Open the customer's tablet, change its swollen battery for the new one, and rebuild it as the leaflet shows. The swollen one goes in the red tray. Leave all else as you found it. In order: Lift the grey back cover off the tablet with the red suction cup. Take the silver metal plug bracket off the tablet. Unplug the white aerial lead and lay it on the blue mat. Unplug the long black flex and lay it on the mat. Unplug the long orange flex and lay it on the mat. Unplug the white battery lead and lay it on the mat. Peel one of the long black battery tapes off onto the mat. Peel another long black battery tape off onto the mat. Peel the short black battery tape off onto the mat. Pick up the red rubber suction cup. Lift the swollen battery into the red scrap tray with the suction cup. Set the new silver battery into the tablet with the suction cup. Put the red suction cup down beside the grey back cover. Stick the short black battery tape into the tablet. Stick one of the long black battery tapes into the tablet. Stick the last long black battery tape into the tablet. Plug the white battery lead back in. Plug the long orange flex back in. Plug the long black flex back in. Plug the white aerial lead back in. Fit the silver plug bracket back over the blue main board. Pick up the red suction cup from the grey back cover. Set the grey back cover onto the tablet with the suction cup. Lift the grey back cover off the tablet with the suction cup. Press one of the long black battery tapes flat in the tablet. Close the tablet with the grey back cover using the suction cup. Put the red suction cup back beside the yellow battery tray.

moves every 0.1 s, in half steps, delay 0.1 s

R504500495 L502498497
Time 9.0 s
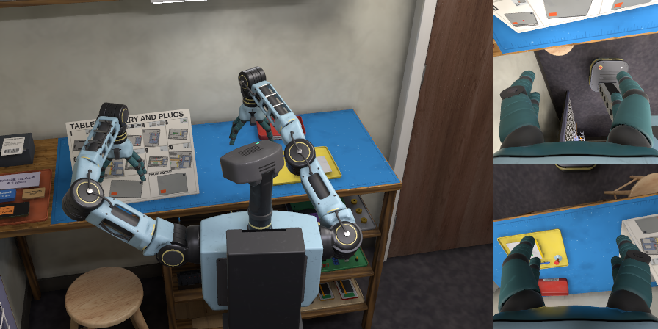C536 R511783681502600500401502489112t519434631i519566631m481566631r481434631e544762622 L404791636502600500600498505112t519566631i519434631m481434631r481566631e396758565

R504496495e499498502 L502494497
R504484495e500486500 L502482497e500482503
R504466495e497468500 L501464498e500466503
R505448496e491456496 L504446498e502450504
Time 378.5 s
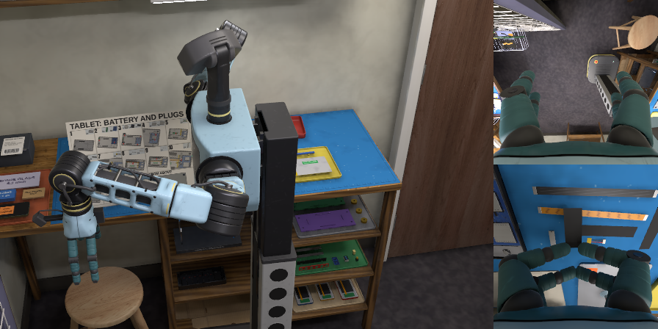C536 R455831748500600494596502526008t519486608i519511609m481506607r481494607e490714724 L421733488499600502484498599112t519566631i519434631m481434631r481566631e492699487

R547500508
R547500508
R547500508
R547500508
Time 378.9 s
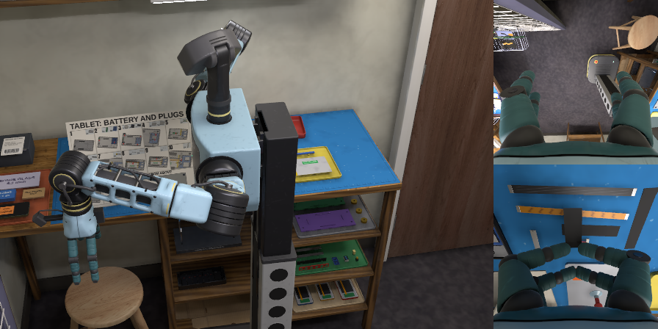C536 R463832749500600494596502526008t519486608i519511609m481506607r481494607e494713722 L421733488499600502484498599112t519566631i519434631m481434631r481566631e492699487

R547500508
R547500508
R546500505
R548500506
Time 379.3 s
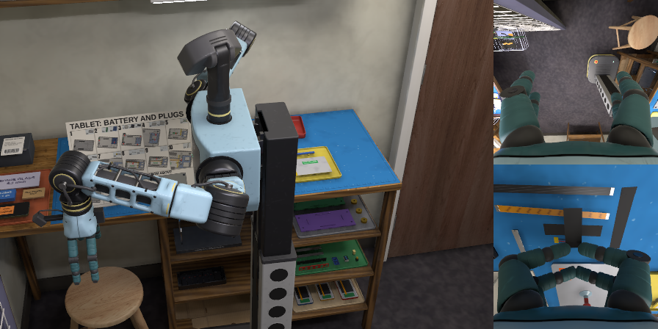C536 R470832751500600494596502526008t519486608i519511609m481506607r481494607e498714721 L421733488499600502484498599112t519566631i519434631m481434631r481566631e492699487

R547500508
R547500508e531508486
R547500508e530508488
R548500506e520504490
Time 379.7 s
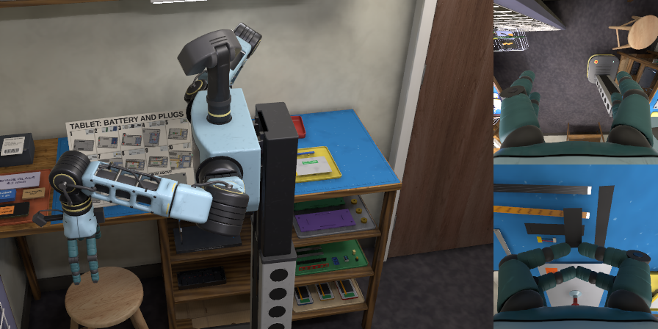C536 R478832752500600494596502526008t519486608i519511609m481506607r481494607e503715719 L421733488499600502484498599112t519566631i519434631m481434631r481566631e492699487

R548502506e510498493
R548502506e509500494
R546504505e508500496
R545506504e504502498
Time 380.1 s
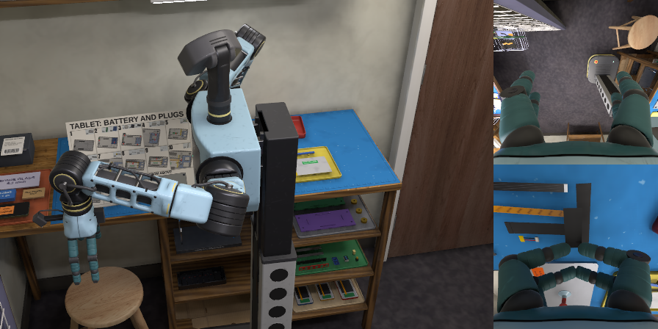C536 R486832753500600494596502526008t519486608i519511609m481506607r481494607e505715717 L421733488499600502484498599112t519566631i519434631m481434631r481566631e492699487

R543510503e506506499
R543512503
R544512501
R543514500
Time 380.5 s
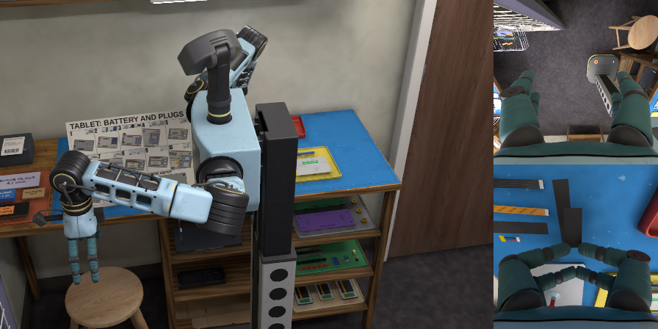C536 R493834754500600493596502526008t519486608i519511609m481506607r481494607e507716717 L421733488499600502484498599112t519566631i519434631m481434631r481566631e492699487

R538518499
R531522499
R521526496
R514526495
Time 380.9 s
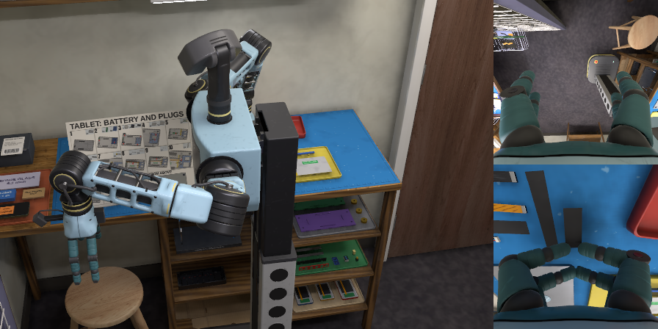C536 R498837753500600493596502526008t519486608i519511609m481506607r481494607e509719716 L421733488499600502484498599112t519566631i519434631m481434631r481566631e492699487

R506524495
hold
R501508498
hold
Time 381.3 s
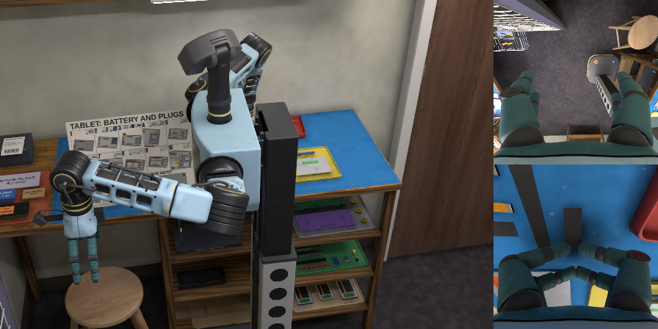C536 R499841753500600494596502526008t519486608i519511609m481506607r481494607e509722717 L421733488499600502484498599112t519566631i519434631m481434631r481566631e492699487

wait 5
R498500499
hold
hold
R500500500
hold
hold
R500500500
R500502500
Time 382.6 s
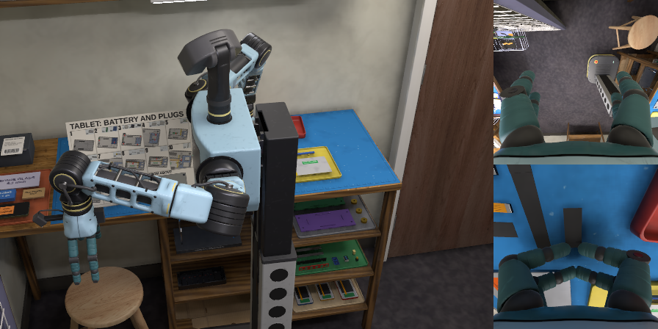C536 R499841753500600494596502526008t519486608i519511609m481506607r481494607e509722717 L421733488499600502484498599112t519566631i519434631m481434631r481566631e492699487

R500504500
R500504500
R500504500
R500504500
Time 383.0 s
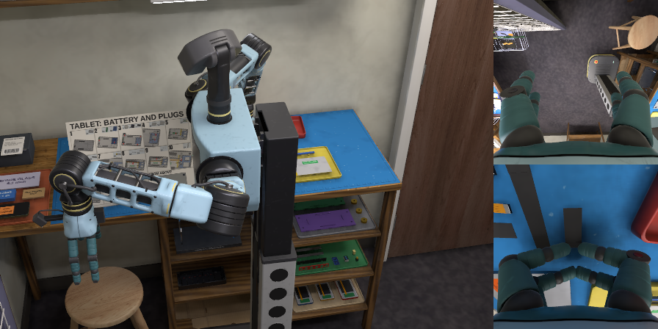C536 R499842753500600494596502526008t519486608i519511609m481506607r481494607e509722717 L421733488499600502484498599112t519566631i519434631m481434631r481566631e492699487

R500504500
R500504500
R500504500
R500506500
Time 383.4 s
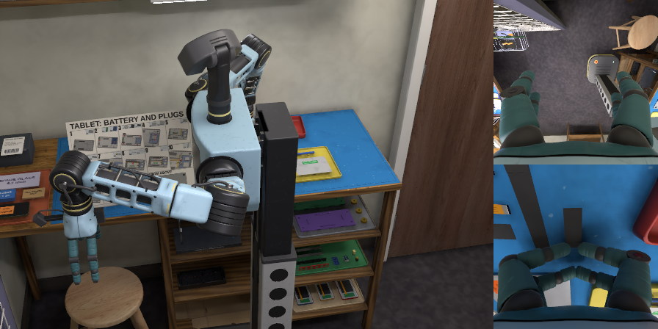C536 R499842753500600494596502526008t519486608i519511609m481506607r481494607e509723717 L421733488499600502484498599112t519566631i519434631m481434631r481566631e492699487

hold
R501504498
R501504498
R501504498
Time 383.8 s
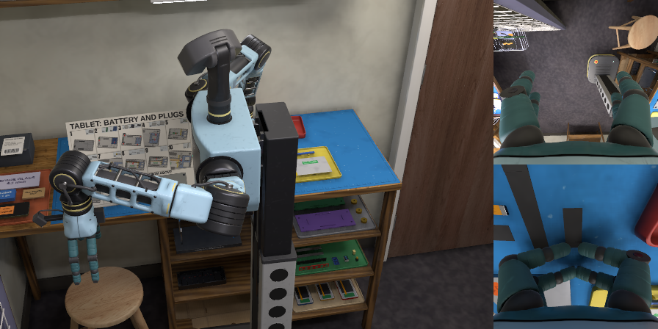C536 R499843753500600494596502526008t519486608i519510609m481506607r481494607e509724718 L421733488499600502484498599112t519566631i519434631m481434631r481566631e492699487

R500500500
hold
hold
hold
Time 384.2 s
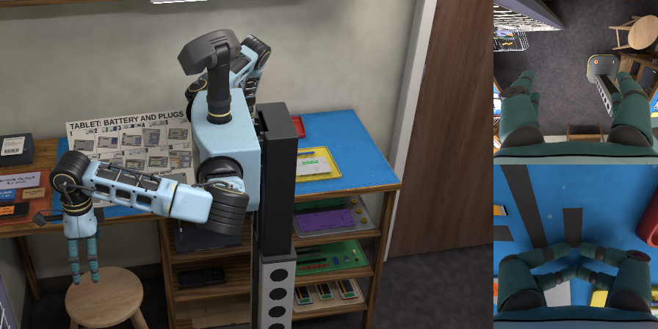C536 R499843753500600494596502526008t519486608i519510609m481506607r481494607e509724718 L421733488499600502484498599112t519566631i519434631m481434631r481566631e492699487

hold
hold
hold
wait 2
R501502498
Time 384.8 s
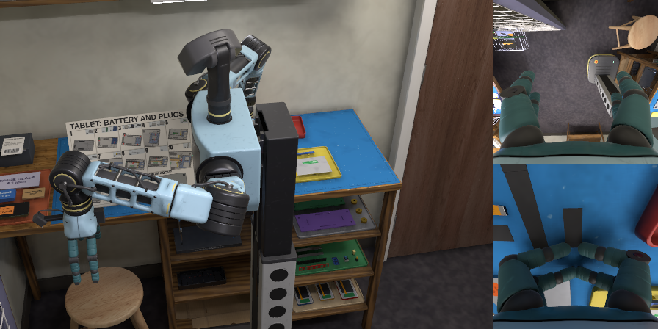C536 R499843753500600494596502526008t519486608i519510609m481506607r481494607e509724718 L421733488499600502484498599112t519566631i519434631m481434631r481566631e492699487

hold
hold
R500502500
hold
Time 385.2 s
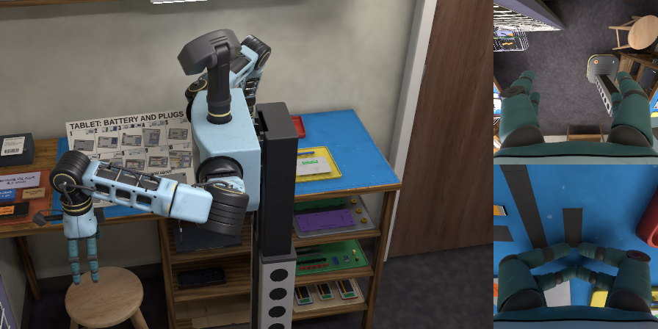C536 R499843753500600494596502526008t519486608i519510608m481506607r481494607e509724718 L421733488499600502484498599112t519566631i519434631m481434631r481566631e492699487

hold
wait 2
Rt500504497i500494495m500496497r500504497
Rt500501499i500499498m500503500r500497500
Rt500498500i500504500m500509501r500491501
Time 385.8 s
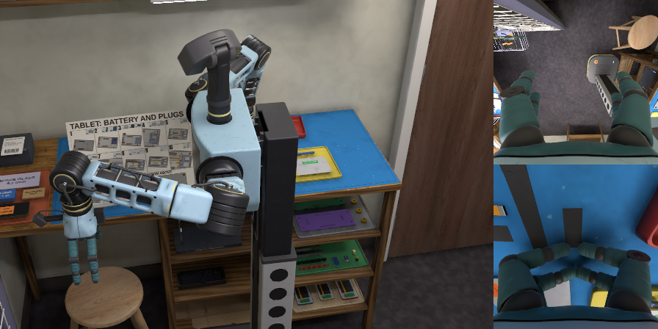C536 R499843753500600494596502526008t519486608i519511608m481506607r481494607e509724718 L421733488499600502484498599112t519566631i519434631m481434631r481566631e492699487

Rt500498501i500506501m500510502r500490502
Rt500497502
hold
Rt500497502i500503501
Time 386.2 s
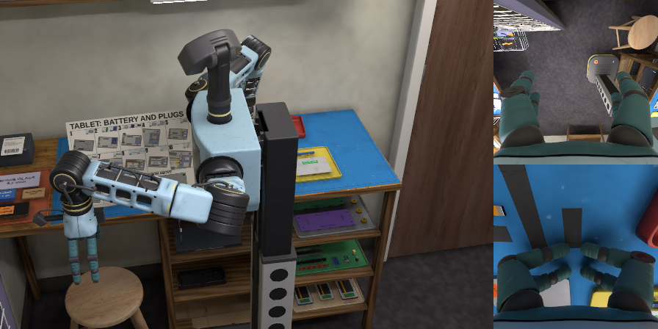C536 R499844753500600494596502526014t519485608i519515608m481516609r481484609e509724718 L421733488499600502484498599112t519566631i519434631m481434631r481566631e492699487

hold
Rt500497502
hold
Rt500496502i500501501
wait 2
R498496499i500501501
R498494499
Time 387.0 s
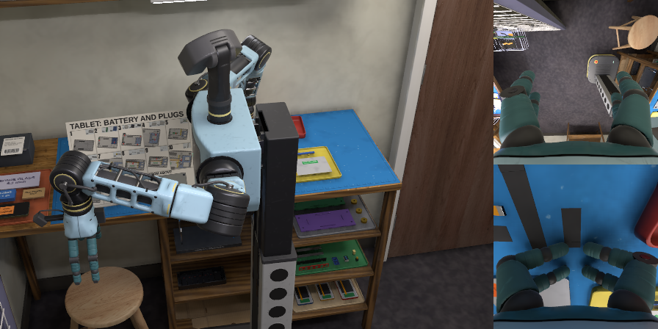C536 R499843753500600494597502526017t519484609i519517609m481516609r481484609e509724718 L421733488499600502484498599112t519566631i519434631m481434631r481566631e492699487

R498490499i500500501
R500490500t500501500i500499500
R501492498t500502499
hold
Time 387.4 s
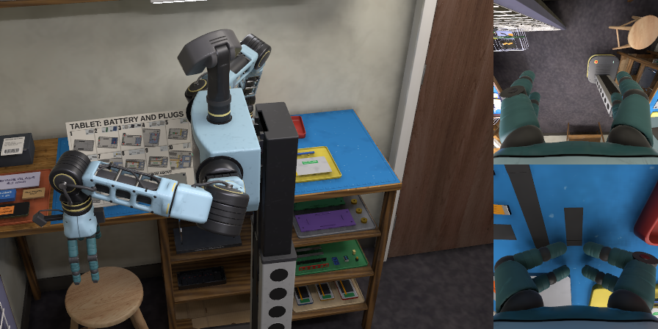C536 R499842753500600494596502526018t519482610i519517610m481516609r481484609e509723717 L421733488499600502484498599112t519566631i519434631m481434631r481566631e492699487

hold
hold
R489482501500496500500
R478466503500492500500
R463450502500486500500
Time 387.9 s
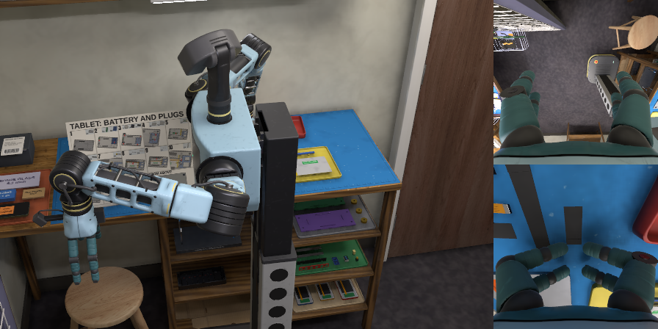C536 R498841753500600494596502527017t519483609i519516610m481516609r481484609e508720717 L421733488499600502484498599112t519566631i519434631m481434631r481566631e492699487

R455444503499482502500e477454500
R442452501497476500500e464456508
R432464500497468500500
R423478499498462499500
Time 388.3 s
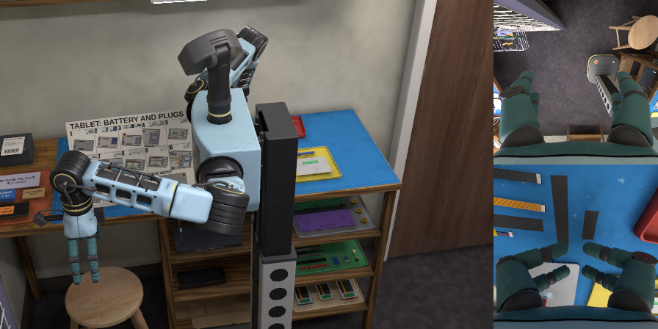C536 R489832753501600493592502540017t519483609i519516610m481516609r481484609e503713718 L421733488499600502484498599112t519566631i519434631m481434631r481566631e492699487

R418486498498460499500
R417490497498458499500
R415492496499460502500
R415492496499460502500
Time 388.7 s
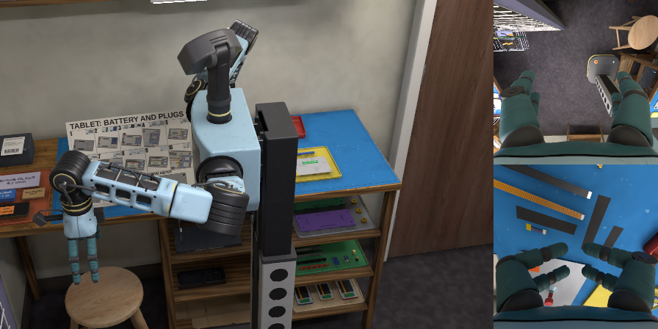C536 R476829752504600493580501560017t519483609i519516610m481516609r481484609e496711721 L421733488499600502484498599112t519566631i519434631m481434631r481566631e492699487

R418492495500460500500
R417492497498458499500
R417494497498458499500
R414494497500458500500
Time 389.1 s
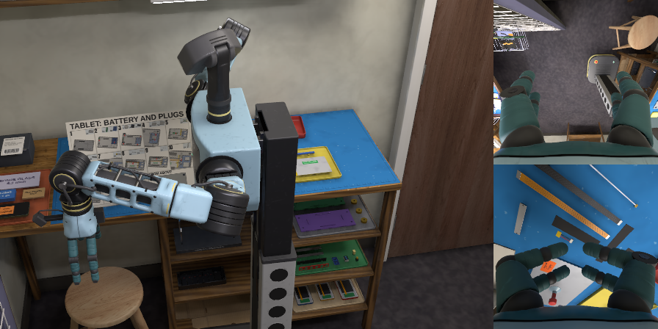C536 R464828751505600493566501575017t519483609i519516610m481516609r481484609e490711723 L421733488499600502484498599112t519566631i519434631m481434631r481566631e492699487

R415492496500460500500
R415490496500460500500
R417492497499460502500
R417492497499458502500e473524512
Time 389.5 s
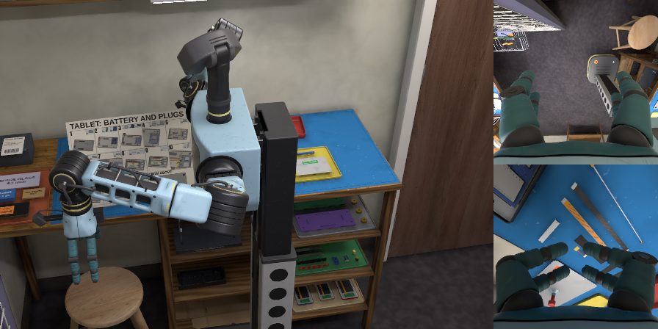C536 R449827750507600495544502590017t519483609i519516610m481516609r481484609e484713725 L421733488499600502484498599112t519566631i519434631m481434631r481566631e492699487

R417494497500458500500e472528514
R416498494500458500500
R415500493500460500500
R416502491500460500500
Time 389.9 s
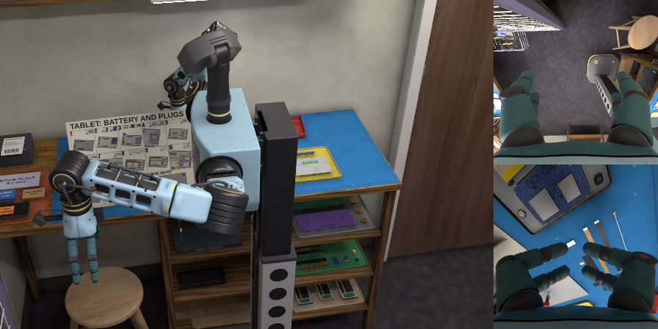C536 R437826749509600496525502597017t519483609i519516610m481516609r481484609e479718728 L421733488499600502484498599112t519566631i519434631m481434631r481566631e492699487

R419504491500460500500
R420506489501460498500
R422506490501460498500
R424506490500460500500
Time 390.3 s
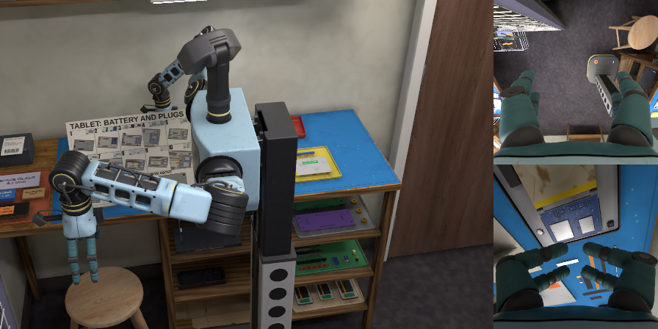C536 R423827748511599498499502600017t519483609i519516610m481516609r481484609e471724729 L421733488499600502484498599112t519566631i519434631m481434631r481566631e492699487

R432504490500464500500
R442504491500470500500
R452502491500476500500
R469502494
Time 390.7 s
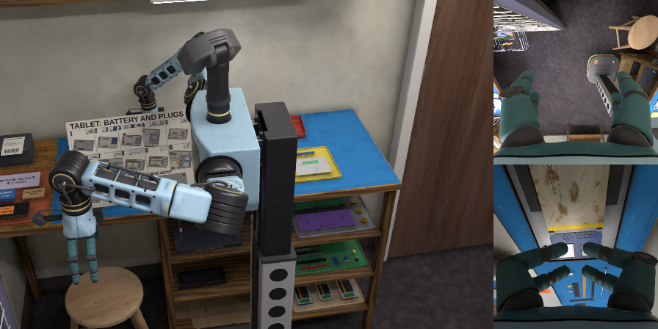C536 R414828747511599500482503598017t519483609i519516610m481516609r481484609e465729730 L421733488499600502484498599112t519566631i519434631m481434631r481566631e492699487

R485500496502492501500
hold
hold
hold
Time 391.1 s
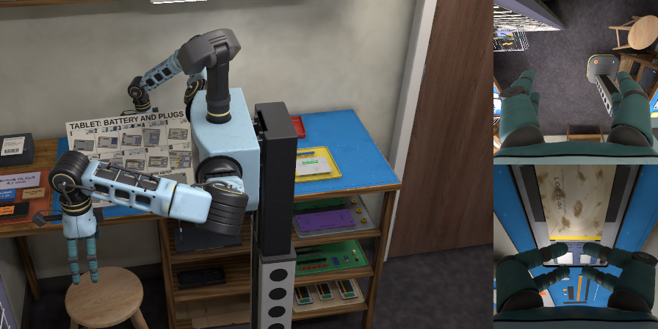C536 R411829746511599501477502597017t519483609i519516610m481516609r481484609e464730730 L421733488499600502484498599112t519566631i519434631m481434631r481566631e492699487

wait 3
R503498500
hold
hold
R503498500t500499502i500502502m500502502r500498502
Rt500489513i500512513m500512513r500488513
Rt500472521i500530522m500530522r500470522
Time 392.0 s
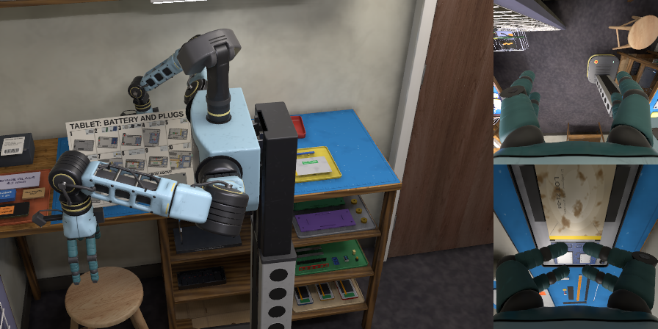C536 R411828746511599501477502597022t519480614i519519613m481519613r481481613e464730730 L421733488499600502484498599112t519566631i519434631m481434631r481566631e492699487

Rt500461518i500542519m500542519r500458519
Rt500463509i500537510m500537510r500463510
Rt500478501i500525501m500525501r500475501
Rt500490499m500512499
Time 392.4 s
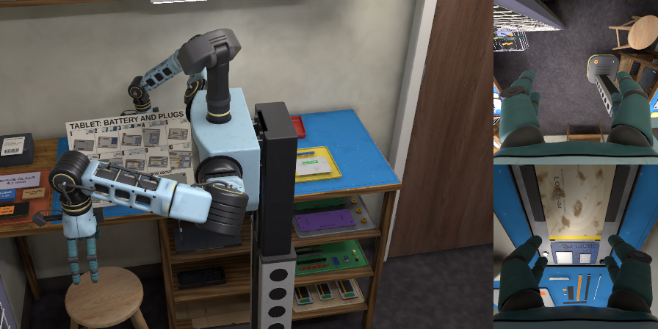C536 R411828746511599501477502597108t519437632i519562632m481561632r481439632e464730730 L421733488499600502484498599112t519566631i519434631m481434631r481566631e492699487

hold
hold
R501508498t500502500i500496501m500496501r500504501e500512500 Le498506503
R500516497t500510503i500484504m500483504r500516504
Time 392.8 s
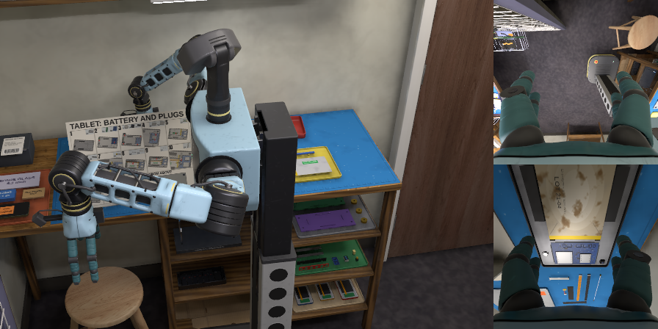C536 R411829746511599501477502597112t519435631i519564632m481564632r481436631e464730730 L421733488499600502484498599112t519566631i519434631m481434631r481566631e492699487

R500522497t500503501i500495502m500495502r500506502
R497522498500502500500t500511502i500483503m500483503r500518503
R497524498t500500499i500500499m500500499r500501500
R497524498t500509502i500486502m500485502r500514502
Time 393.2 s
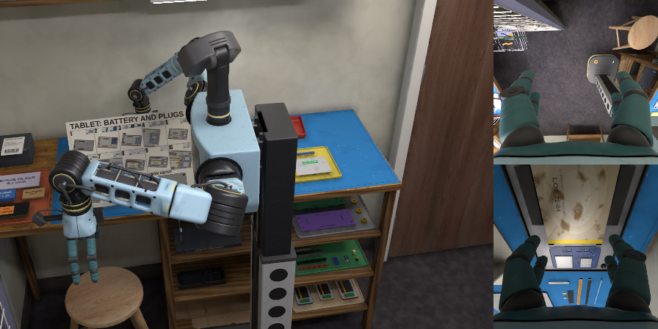C536 R410833746511599500478502597092t519444633i519552635m481552634r481449634e462733730 L421733488499600502484498599112t519566631i519434631m481434631r481566631e492700487

Rt500498499i500504498m500504498r500496498
R501508498t500495498i500510497m500510497r500489497
hold
hold
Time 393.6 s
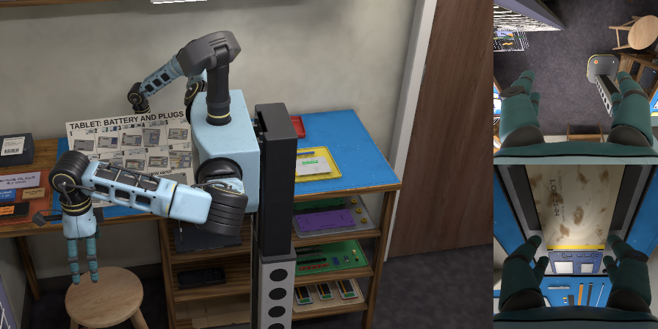C536 R410835746511599500478502597102t519440632i519558632m481558632r481442633e461734730 L421733488499600502484498599112t519566631i519434631m481434631r481566631e492700487

hold
hold
R500500500
R500502500
hold
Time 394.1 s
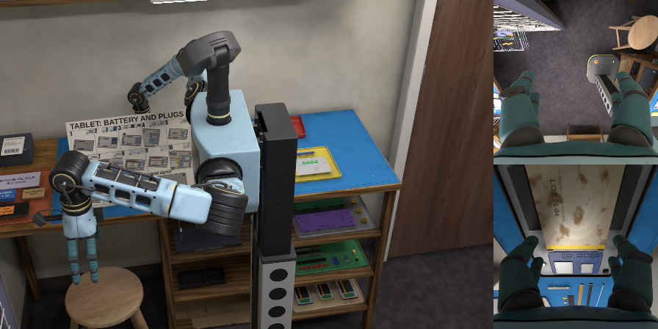C536 R410835746511599500478502597106t519439631i519561632m481561631r481439632e461734730 L421733488499600502484498599112t519566631i519434631m481434631r481566631e492700487

R503504500
R503504500
R503504500
hold
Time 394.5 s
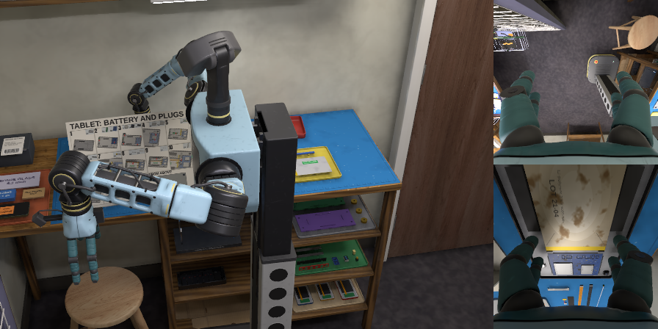C536 R410836746511599501478502597106t519439631i519561632m481561631r481439632e461735730 L421733488499600502484498599112t519566631i519434631m481434631r481566631e492700487

R501502498
R501504498
R503504500
R503504500
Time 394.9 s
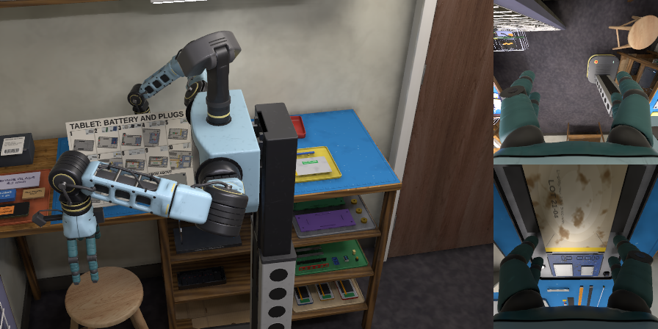C536 R410837746511599501478502597106t519439631i519561632m481561631r481439632e460735730 L421733488499600502484498599112t519566631i519434631m481434631r481566631e492700487

R503504500
hold
R501504498
R501504498
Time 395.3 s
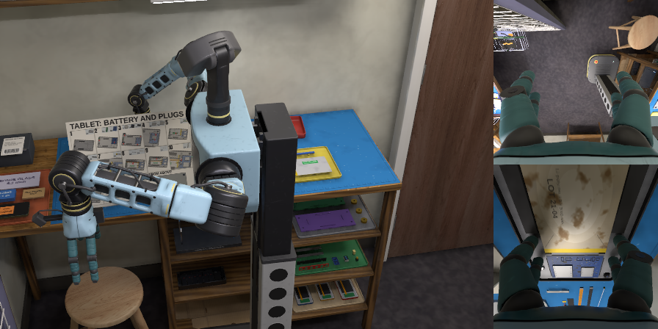C536 R410837746511599501478502597106t519439631i519561631m481561631r481439632e460735730 L421733488499600502484498599112t519566631i519434631m481434631r481566631e492700487

hold
R503498500
hold
hold
Rt500499500
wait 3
Ri500499500
R501502498i500499499
hold
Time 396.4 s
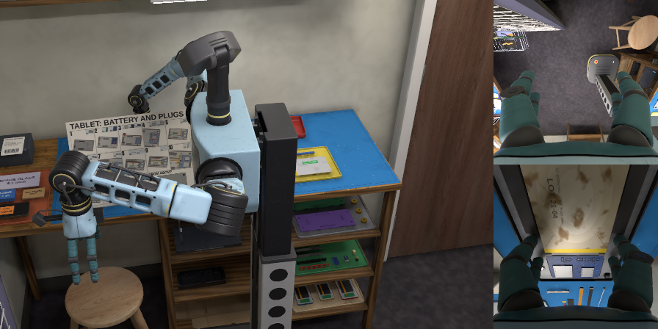C536 R410837746511599501478502597107t519438631i519561631m481561631r481439632e460735730 L421733488499600502484498599112t519566631i519434631m481434631r481566631e492700487

Rt500501499
R503502500
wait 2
Rt500504501i500495501m500498500r500501500
Rt500508501i500492501m500491500r500510500
Rm500494500
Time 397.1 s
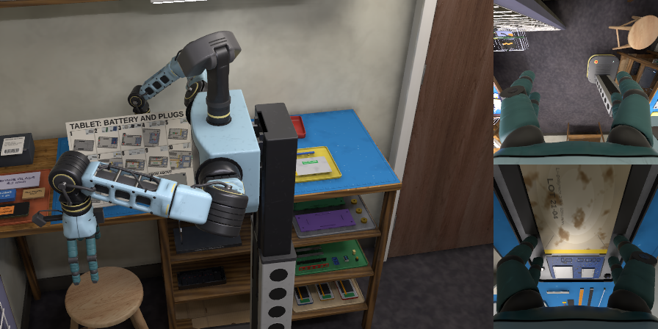C536 R410838746511599500478502597103t519440630i519560630m481558632r481441632e460735730 L421733488499600502484498599112t519566631i519434631m481434631r481566631e492700487

Rt500507501i500493501r500503500
Rt500506500i500494500m500497499r500502499
Rt500508502i500489502m500491501r500507501
Ri500489502r500508501
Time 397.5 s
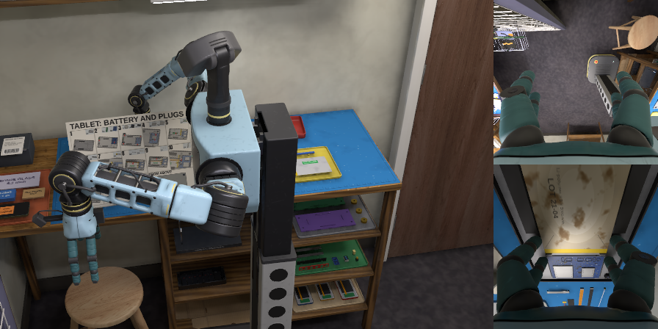C536 R410838746511599500478502597095t519445630i519556630m481552631r481448632e460735730 L421733488499600502484498599112t519566631i519434631m481434631r481566631e492700487

Rt500509502i500487502m500492501r500508501
Rt500509501
R502502501
hold
hold
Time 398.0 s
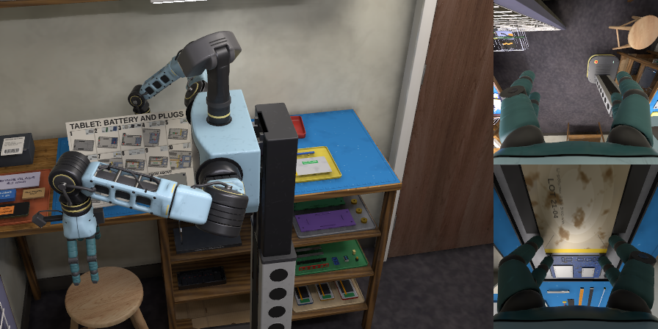C536 R410837746511599500478502597092t519446631i519554631m481544632r481456633e460735729 L421733488499600502484498599112t519566631i519434631m481434631r481566631e492700487

R502500501500500500500
hold
Rt500506501i500490501m500501500
R502500501t500503500i500496500m500505499r500495499
R500500500t500503500i500496500m500504499r500496499
R501498498
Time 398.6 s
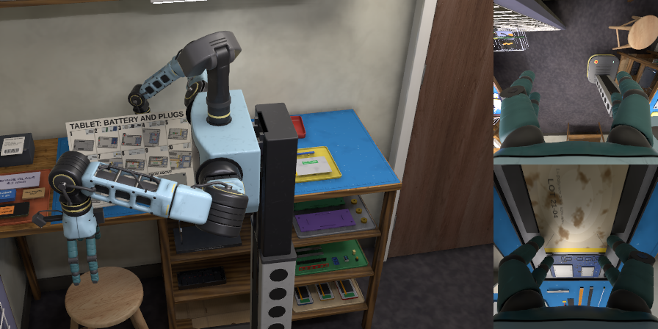C536 R410837746511599500478502597088t519448631i519552631m481546632r481454632e460735730 L421733488499600502484498599112t519566631i519434631m481434631r481566631e492700487

Ri500497501m500502500
R503496500r500499500
Rt500501501r500499500
R503496500i500499500
